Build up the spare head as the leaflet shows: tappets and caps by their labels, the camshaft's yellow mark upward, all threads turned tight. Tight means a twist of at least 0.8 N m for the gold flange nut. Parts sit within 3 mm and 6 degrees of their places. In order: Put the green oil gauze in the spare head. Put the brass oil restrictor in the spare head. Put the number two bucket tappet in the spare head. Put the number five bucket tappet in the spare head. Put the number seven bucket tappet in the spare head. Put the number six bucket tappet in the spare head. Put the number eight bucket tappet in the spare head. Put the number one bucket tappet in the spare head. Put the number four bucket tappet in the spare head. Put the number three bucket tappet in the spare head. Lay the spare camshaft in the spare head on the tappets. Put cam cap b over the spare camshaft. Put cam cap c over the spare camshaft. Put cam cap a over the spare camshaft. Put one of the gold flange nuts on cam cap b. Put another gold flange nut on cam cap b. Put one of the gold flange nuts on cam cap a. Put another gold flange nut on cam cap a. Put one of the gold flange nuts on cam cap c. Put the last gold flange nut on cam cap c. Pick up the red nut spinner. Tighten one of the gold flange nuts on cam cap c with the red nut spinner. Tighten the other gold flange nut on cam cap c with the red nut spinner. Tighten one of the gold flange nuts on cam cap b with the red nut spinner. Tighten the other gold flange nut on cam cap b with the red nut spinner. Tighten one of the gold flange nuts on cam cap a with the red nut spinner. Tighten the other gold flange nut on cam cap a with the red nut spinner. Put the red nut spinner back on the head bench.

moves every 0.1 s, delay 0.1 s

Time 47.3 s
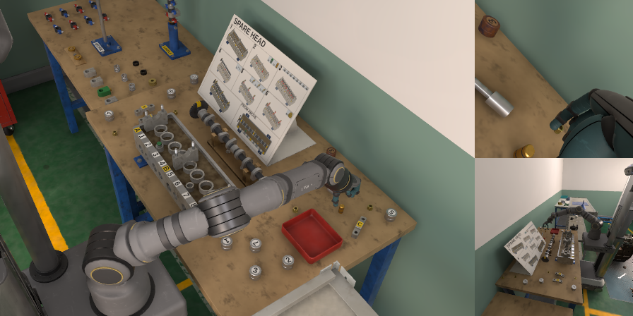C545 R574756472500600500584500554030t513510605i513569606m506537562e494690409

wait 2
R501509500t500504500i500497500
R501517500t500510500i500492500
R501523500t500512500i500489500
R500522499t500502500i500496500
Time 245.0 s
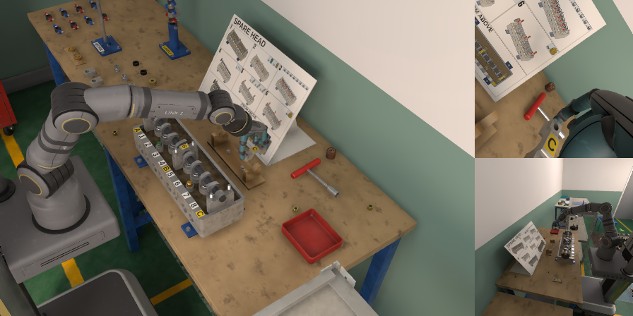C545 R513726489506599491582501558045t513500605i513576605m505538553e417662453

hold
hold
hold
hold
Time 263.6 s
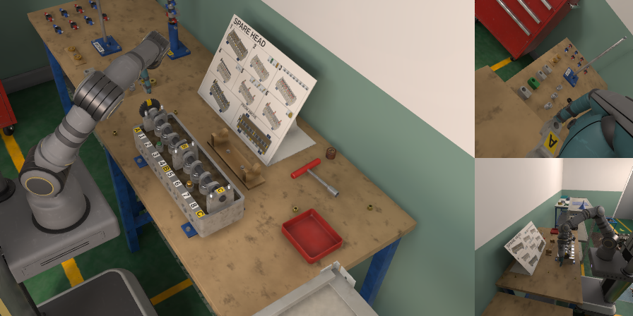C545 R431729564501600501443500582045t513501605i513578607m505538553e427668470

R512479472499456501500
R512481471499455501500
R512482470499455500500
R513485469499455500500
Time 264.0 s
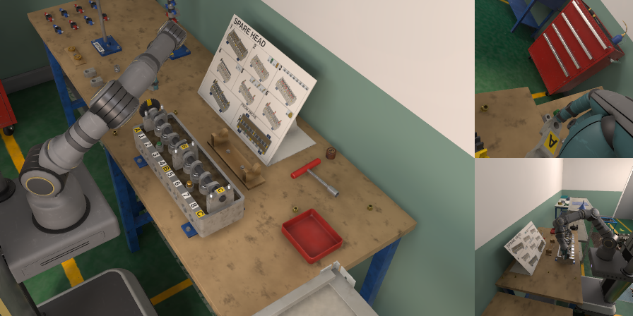C545 R435722554500600501409500542045t513501605i513578607m505538553e434676472

R513488468499456500500
R513493468499456500500
R513498468499456500500
R512507471498456500500
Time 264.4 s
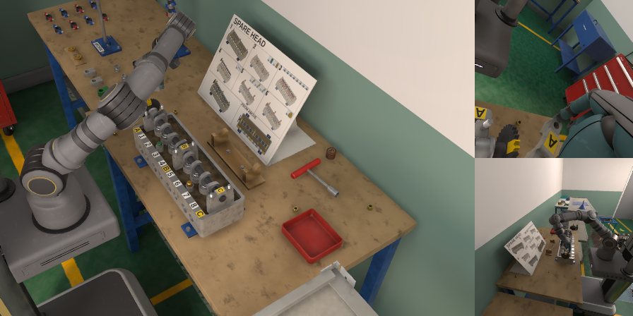C545 R438718545500600502400500495045t513501605i513578607m505538553e436680476

R510515475498457500500
R507521483498465500500
R504523490499475500500
R501518496499486500500
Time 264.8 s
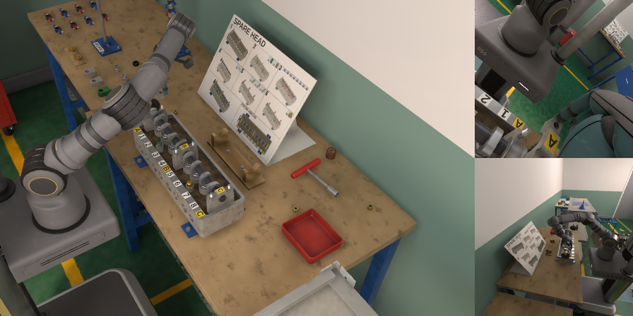C545 R441723537500600501411500454045t513501605i513578607m505538553e438683478

R500511498
hold
hold
hold
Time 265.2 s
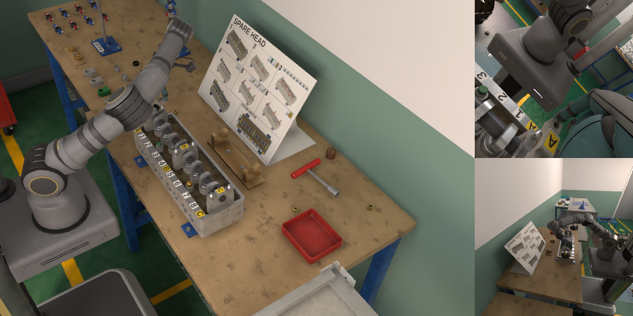C545 R441726537500600501416500446045t513501605i513578607m505538553e439684479

hold
R501500500
R501502501
R501504501
R501506501
R501506500
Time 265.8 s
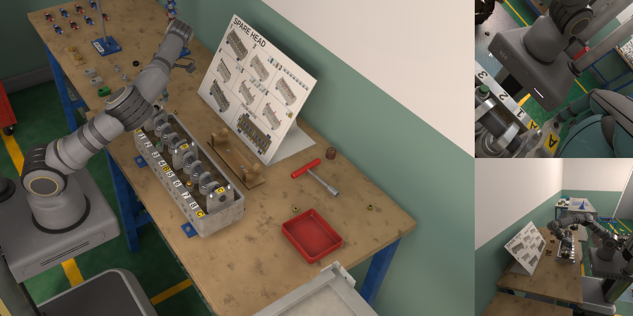C545 R441727537500600500416500446045t513501605i513578607m505538553e439684479

R501506499
R501506499
R501507499
R501507500
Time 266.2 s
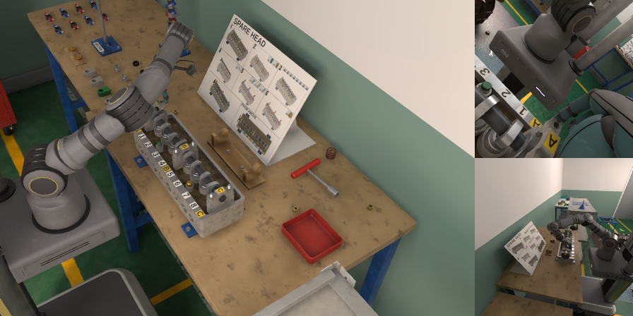C545 R442729537500600500416500446045t513501605i513578607m505538553e439685479

R501507500
R501506500
R500506500
R500506499
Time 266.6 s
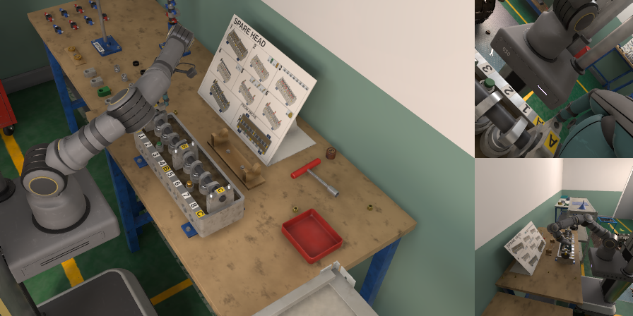C545 R442732537500600500416500446044t513501605i513579607m505538553e440685479

R501507499
R501506499
hold
hold
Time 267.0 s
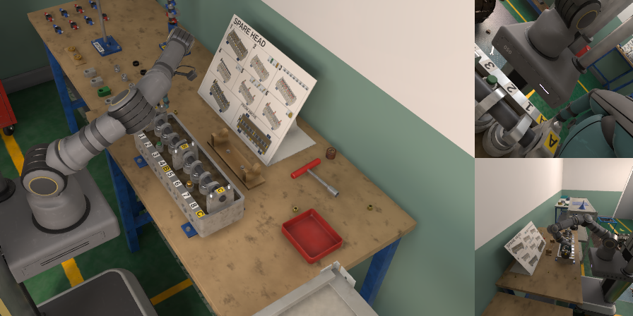C545 R442734537500600500416500446044t513501605i513578607m505538553e440686479

hold
Rt500514501i501486501
Rt500506501i500494501
Rt500499500i500501500
hold
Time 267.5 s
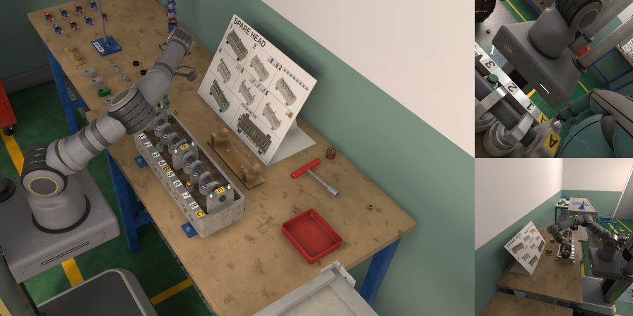C545 R442734537500600500416500446045t513501605i513579607m505538553e440686479

Rt500498500i500501500
Rt500498500i500501500
Rt500495499i500503499
Rt500493499i500505499m500499504
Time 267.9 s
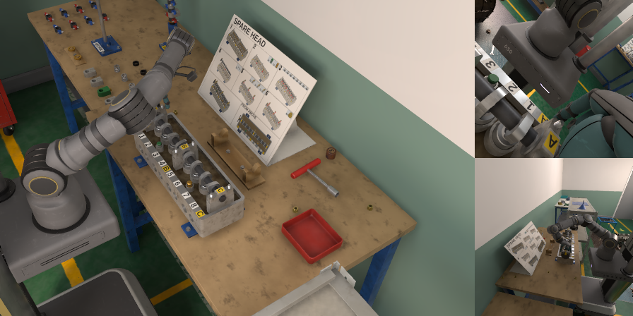C545 R442734537500600500416500446049t513498605i513582606m505538553e440686479

Rt500493498i500506498m500500505
Rt500495499m500500505
Rm500500505
Rt500499500m500499504
